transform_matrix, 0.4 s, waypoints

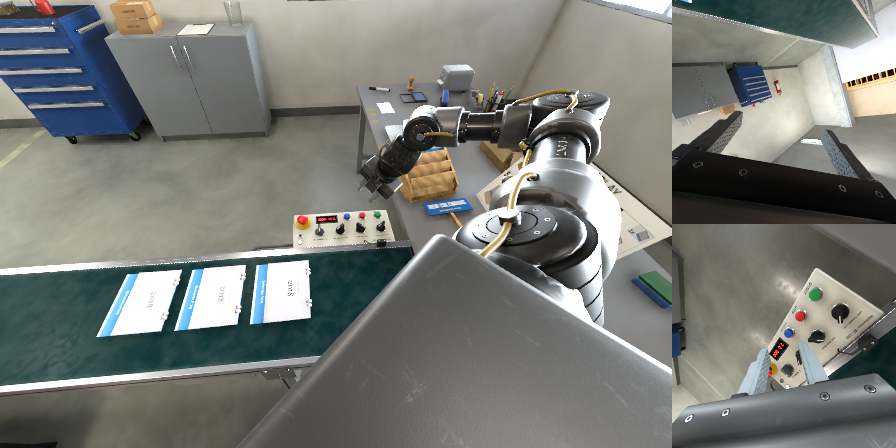R 459 -559 141, 45 -4 -89, -89 -7 -45, 40. L 586 222 384, 96 15 -22, -2 85 52, 110. Base. Head -46 49. Camera 105 -56 688, 46 -47 -75, -72 -70 0
right matrix: 0.047 -0.892 0.449 0.459 -0.996 -0.074 -0.044 -0.559 0.072 -0.446 -0.892 0.141; gripper: 0.040
left matrix: -0.270 -0.017 0.963 0.586 0.498 0.853 0.154 0.222 -0.824 0.521 -0.222 0.384; gripper: 0.110
base: 0.000 0.000 0.000
head: -0.801 0.850

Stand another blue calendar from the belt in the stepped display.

right matrix: -0.134 -0.912 0.389 0.452 -0.977 0.188 0.104 -0.476 -0.168 -0.366 -0.915 0.116
